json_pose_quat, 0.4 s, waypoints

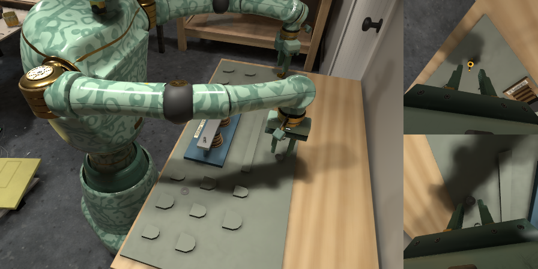R 650 -45 47, 0 0 -100, -100 1 0, 33. L 599 391 62, 0 0 -100, 52 -85 0, 37. Base. Camera 613 -673 686, -22 68 -70, 95 31 0
{"right": {"position": [0.650, -0.045, 0.047], "rotation": [0.000, -0.704, 0.710, 0.001], "gripper": 0.033}, "left": {"position": [0.599, 0.391, 0.062], "rotation": [0.001, 0.962, 0.272, -0.001], "gripper": 0.037}, "base": [0.000, 0.000, 0.000]}

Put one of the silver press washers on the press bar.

{"right": {"position": [0.651, -0.045, 0.029], "rotation": [0.001, -0.704, 0.710, 0.001]}}
